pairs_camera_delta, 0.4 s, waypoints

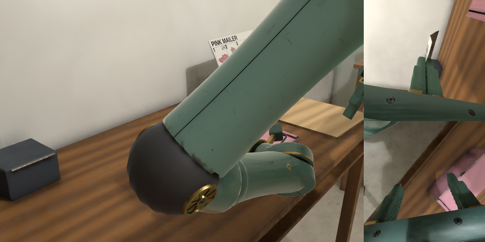R 377 -7 797, -42 86 29, -86 -28 -42, 70. L 24 32 747, -69 -22 69, 4 94 34, 0. Base. Camera 463, 0 -92 -38

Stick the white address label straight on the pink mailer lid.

R: position x=+0 y=+0 z=+0 | L: position x=+129 y=-17 z=+94 rotation rx=-0.3 ry=+3.2 rz=+0.7 grip=+2 | base forward=+0 left=+0 turn_left=+0.0
